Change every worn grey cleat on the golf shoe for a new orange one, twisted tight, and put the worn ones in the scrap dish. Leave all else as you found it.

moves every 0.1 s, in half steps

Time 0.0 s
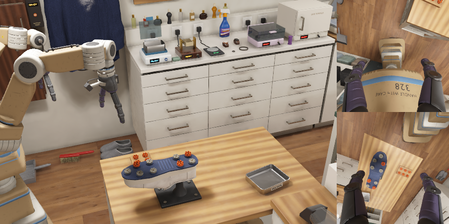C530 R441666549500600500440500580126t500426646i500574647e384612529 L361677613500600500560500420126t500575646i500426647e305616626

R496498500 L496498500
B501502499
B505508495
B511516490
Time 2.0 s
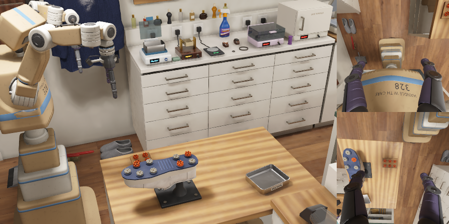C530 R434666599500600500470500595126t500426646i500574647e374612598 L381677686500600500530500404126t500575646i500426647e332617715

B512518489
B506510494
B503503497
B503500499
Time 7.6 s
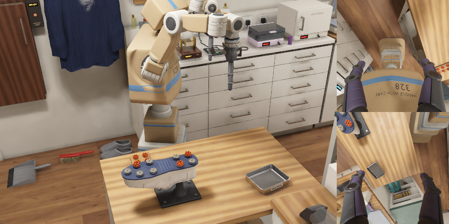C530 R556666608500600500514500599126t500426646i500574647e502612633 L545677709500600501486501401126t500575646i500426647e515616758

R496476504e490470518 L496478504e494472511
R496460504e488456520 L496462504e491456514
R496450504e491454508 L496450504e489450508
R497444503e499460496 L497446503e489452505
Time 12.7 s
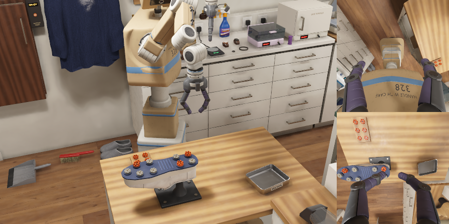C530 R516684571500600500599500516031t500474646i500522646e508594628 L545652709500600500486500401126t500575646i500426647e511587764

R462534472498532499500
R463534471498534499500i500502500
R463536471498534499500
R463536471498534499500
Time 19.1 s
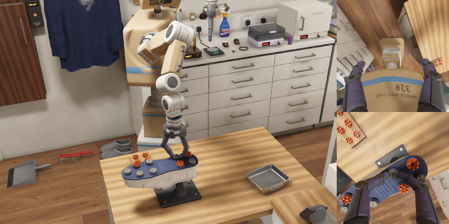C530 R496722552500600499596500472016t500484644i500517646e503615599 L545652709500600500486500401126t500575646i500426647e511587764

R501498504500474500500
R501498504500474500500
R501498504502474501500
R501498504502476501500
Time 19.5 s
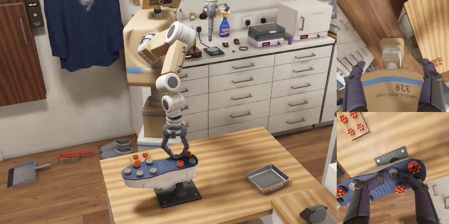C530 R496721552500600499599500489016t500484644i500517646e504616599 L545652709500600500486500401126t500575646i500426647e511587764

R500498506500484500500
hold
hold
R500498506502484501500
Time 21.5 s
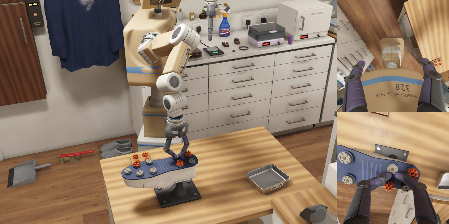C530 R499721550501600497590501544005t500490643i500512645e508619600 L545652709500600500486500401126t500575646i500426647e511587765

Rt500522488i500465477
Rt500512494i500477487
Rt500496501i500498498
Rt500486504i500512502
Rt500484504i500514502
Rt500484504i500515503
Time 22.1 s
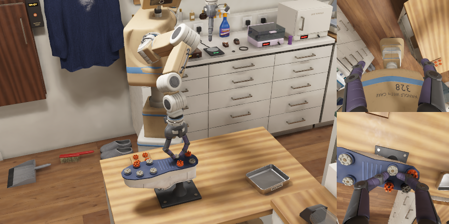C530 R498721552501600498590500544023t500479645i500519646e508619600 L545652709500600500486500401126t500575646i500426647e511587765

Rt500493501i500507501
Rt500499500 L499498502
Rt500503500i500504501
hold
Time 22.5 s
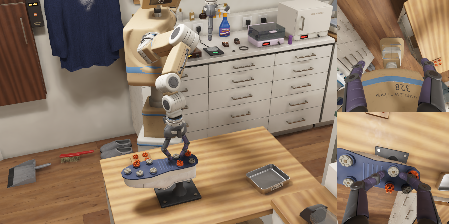C530 R498721551501600498590500544032t500474646i500522646e507620600 L545652709500600500486500401126t500575646i500426647e511587764

Ri500505501
hold
hold
R497500510502494501500i500506501
R494500515504486501500
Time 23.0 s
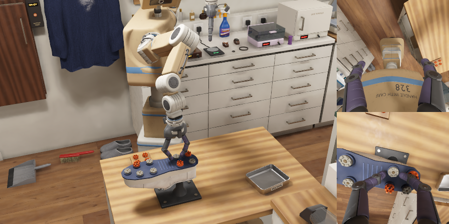C530 R498721552501600499589500546030t500476646i500522646e507620599 L545652709500600500486500401126t500575646i500426647e511587764

R494498513501478502500
R497496510499474502500i500505501
R496494505502472501500i500502501
R496496505502470501500i500498500
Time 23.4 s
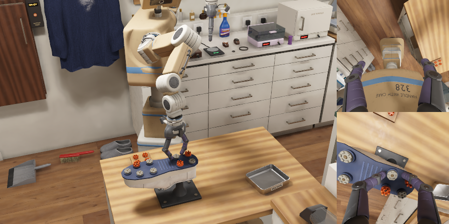C530 R497721554500600501579500562036t500476646i500528647e509621600 L545652709500600500486500401126t500575646i500426647e511587764

R496498505500470500500i500496499
R498498506500472500500
R496500505500472500500
R497500503500472500500i500499500
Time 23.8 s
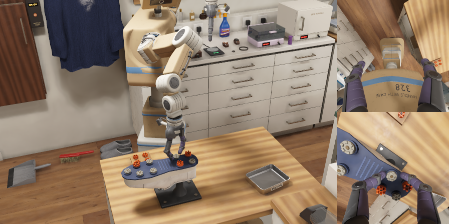C530 R497722555499600501563500577032t500476647i500525646e511622600 L545652709500600500486500401126t500575646i500426647e511587764

R497500503501476498500
R497500503500484500500
R499498504500492500500
hold
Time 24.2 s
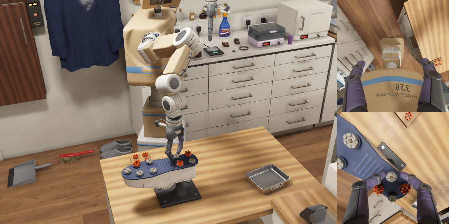C530 R497722555499600501553500585032t500476646i500524647e511623600 L545652709500600500486500401126t500575646i500426647e511587764

Rt500500499
hold
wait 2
R498496499498500499500
R499494498
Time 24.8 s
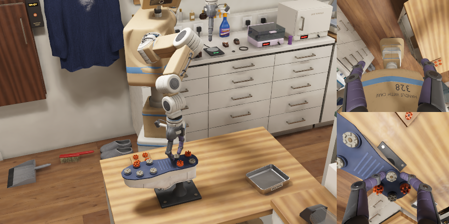C530 R497722555500600500553500585032t500476646i500524647e511623600 L545652709500600500486500401126t500575646i500426647e511587764

R499494496498500499500
R501494496
R501496498498500499500
hold
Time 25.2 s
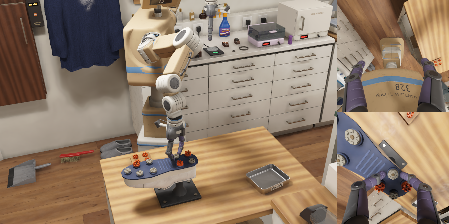C530 R498722553500600499553501585032t500476646i500524647e511623600 L545652709500600500486500401126t500575646i500426647e511587764

R497496503
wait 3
Rt500504500i500495500
hold
Ri500495500
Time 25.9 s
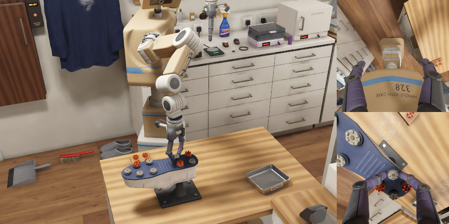C530 R498722554500600499553501585025t500479646i500521647e511623600 L545652709500600500486500401126t500575646i500426647e511587764

Rt500504500i500498500
Ri500501500
Rt500499500i500499499
Rt500503499i500491497
Rt500508497i500483494
Rt500512495i500479492
Ri500481493
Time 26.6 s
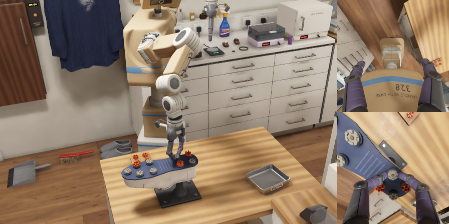C530 R498722554500600499553501585020t500481645i500518646e511623600 L545652709500600500486500401126t500575646i500426647e511587764

Rt500512496
Rt500511496
hold
Ri500481493
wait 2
R497496503500484500500
R497496503500470500500
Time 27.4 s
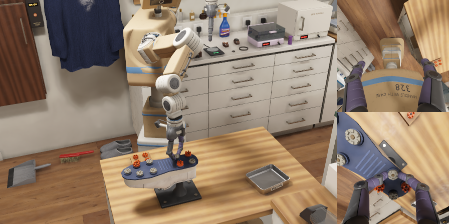C530 R498722554500600500549500587020t500482645i500518646e511624600 L545652709500600500486500401126t500575646i500426647e511587764

R497496503498466499500
R497496503498466499500
R497496503500466500500
R498496501500466500500
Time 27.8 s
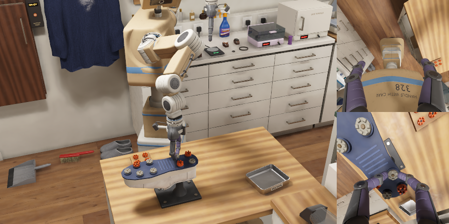C530 R498722554500600499525501597020t500482645i500518646e512625600 L545652709500600500486500401126t500575646i500426647e511587764

R497496503500464500500
R497496503500468500500
R497496503500482500500
hold
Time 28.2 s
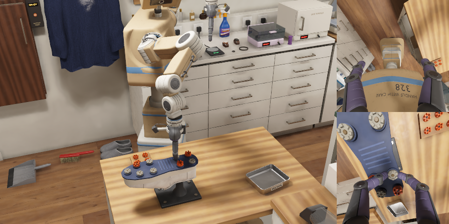C530 R498722555500600500504500600020t500481645i500518646e513627600 L545652709500600500486500401126t500575646i500426647e511587764

hold
hold
R499492502
R499490502
R497490503
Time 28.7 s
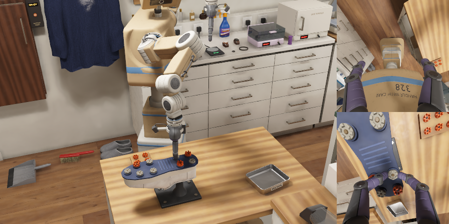C530 R498722554500600500504500600020t500481645i500518646e513627600 L545652709500600500486501401126t500575646i500426647e511587765

R499496504
hold
hold
hold
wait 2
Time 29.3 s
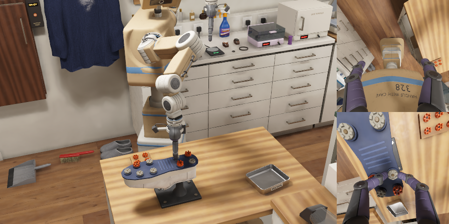C530 R498722555500600500504500600020t500481645i500518646e513627600 L545652709500600500486500401126t500575646i500426647e511587765

R498496501500480500500
R498496501500460500500
R498494501498452499500
R498494501498454499500
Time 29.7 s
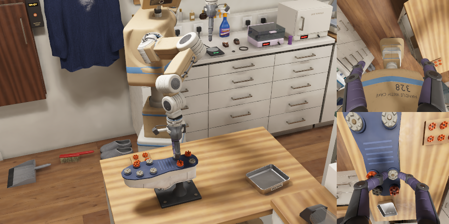C530 R498722555501600499480501598020t500481645i500518646e514628600 L545652709500600500486500401126t500575646i500426647e511587764

R498494501500454500500
R499494502500454500500
R499496504500454500500
R499494504500454500500
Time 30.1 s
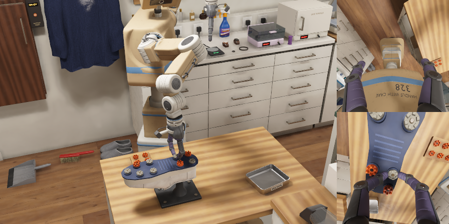C530 R497722555500600500448500585020t500481645i500518646e515631600 L545652709500600500486500401126t500575646i500426647e511587764

R497494503500454500500
R497494503500456500500
R499494504498456499500e496496499
R499494504498454499500
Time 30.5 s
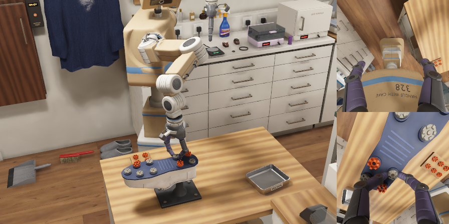C530 R497722556500600500422500563020t500481645i500518646e516632601 L545652709500600500486500401126t500575646i500426647e511587765

R499494504500454500500
R499494502500458500500
R499494502500474500500
R497494503500490500500
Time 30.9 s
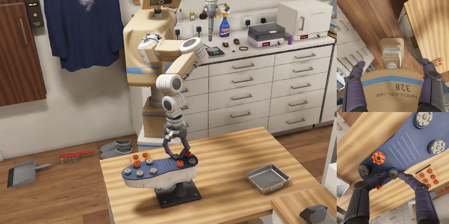C530 R496721556500600500407500538020t500481645i500518646e517633601 L545652709500600500486500401126t500575646i500426647e511587764

hold
hold
hold
hold
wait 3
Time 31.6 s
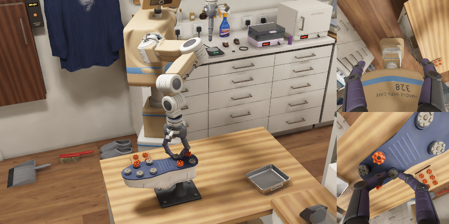C530 R496721556500600500407500537020t500481645i500518646e516633601 L545652709500600500486500401126t500575646i500426647e511587765

R497492503500490500500e492486498
R497492503500480500500
R497492503500468500500e494492498
R497492503500458500500
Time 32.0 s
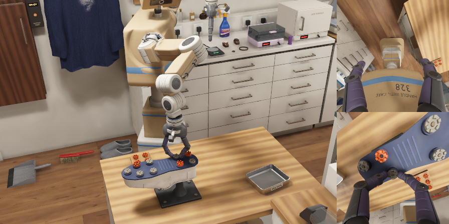C530 R496721556500600500402500519020t500481645i500518646e516631600 L545652709500600500486500401126t500575646i500426647e511587765

R497492503500454500500
R497492503500454500500e496496499
R499492504498454499500
R499492504498454499500
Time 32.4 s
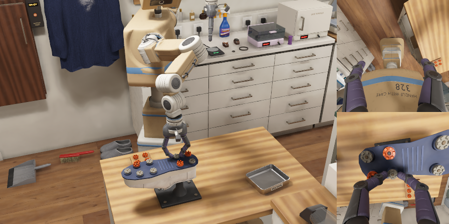C530 R495721556501600500401500484020t500481645i500517646e516631601 L545652709500600500486500401126t500575646i500426647e511587765

R499492504500454500500t500513495i500481492e499502498
R499494504500456500500e493492496
R497494503500454500500
R497494503500456500500
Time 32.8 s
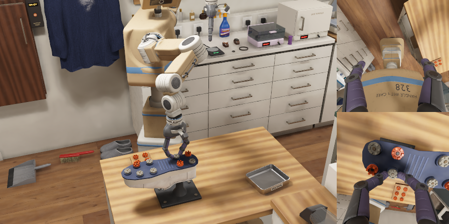C530 R495721555500600500413500451019t500481645i500517646e516631601 L545652709500600500486500401126t500575646i500426647e511587765

R497496503500474500500
hold
hold
hold
hold
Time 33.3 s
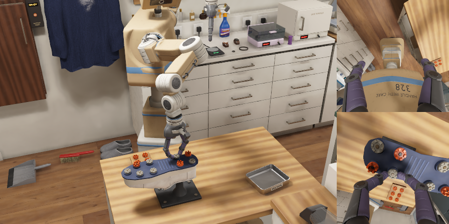C530 R495721555500600500417500445019t500481645i500517646e516632600 L545652709500600500486500401126t500575646i500426647e511587765

R499496504500490500500
R499496504500480500500
R497498503500468500500e494492498
R497498503500458500500
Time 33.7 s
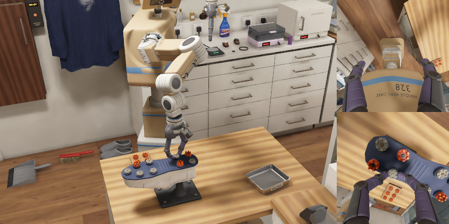C530 R495721555500600500428500430019t500481645i500517646e516631600 L545652709500600500486500401126t500575646i500426647e511587765

R497500503500454500500
R497500503500456500500e501508498
R497500503500454500500e496496499
R497500503500454500500
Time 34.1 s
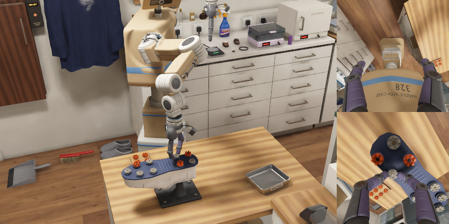C530 R494721554500600500456500410019t500482645i500517646e515631600 L545652709500600500486500401126t500575646i500426647e511587764

R497500503500454500500
R497500503500454500500e501506498
R497500503500454500500e496494499
R497500503500454500500
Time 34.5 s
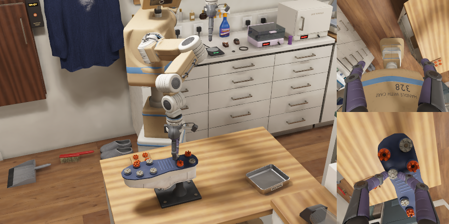C530 R494721554500600500490500400019t500482645i500517646e515631600 L545652709500600500486500401126t500575646i500426647e511587764

R497500503500456500500
R497500503500454500500e502508499
R497500503500454500500
R497500503500454500500
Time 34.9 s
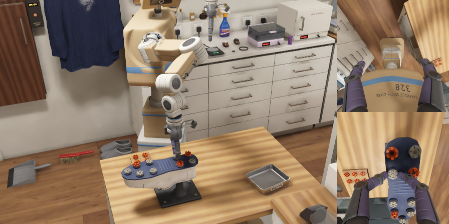C530 R495721553500600500524500403019t500482645i500518646e516632600 L545652709500600500486500401126t500575646i500426647e511587764

R497500503498454499500e502508499
R497500503498458499500e498496499
R497500503500474500500
hold
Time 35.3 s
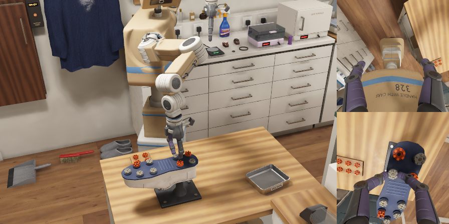C530 R495721553500600500548500412019t500482645i500518646e516632600 L545652709500600500486500401126t500575646i500426647e511587764

hold
hold
hold
R497496503500500500500
hold
hold
hold
R497496503
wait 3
Rt500508498i500486495
R497500503t500502500i500496499
R497502503t500499500i500501500
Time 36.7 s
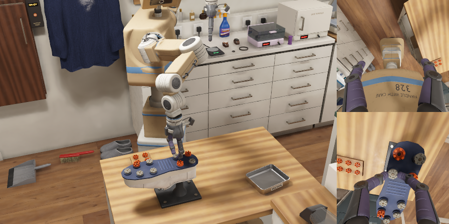C530 R495721553500600500548500412020t500481646i500518646e516632600 L545652709500600500486500401126t500575646i500426647e511587765

Rt500498500i500502500
hold
R499500502
Ri500499500
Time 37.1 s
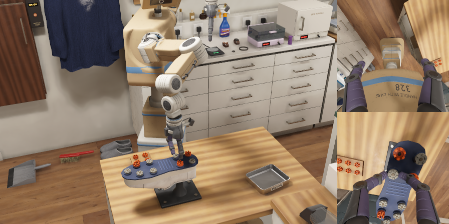C530 R495722553500600500548500412024t500479646i500521647e516632600 L545652709500600500486501401126t500575646i500426647e511587764

hold
hold
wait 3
Ri500499499
R499498502
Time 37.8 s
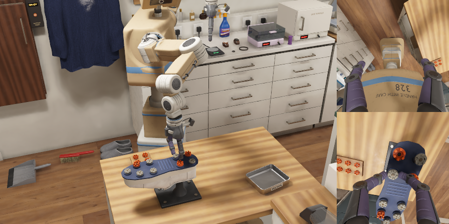C530 R495722553500600500548500412024t500479646i500520646e516632600 L545652709500600500486500401126t500575646i500426647e511587764

hold
R497498503
Rt500501499
hold
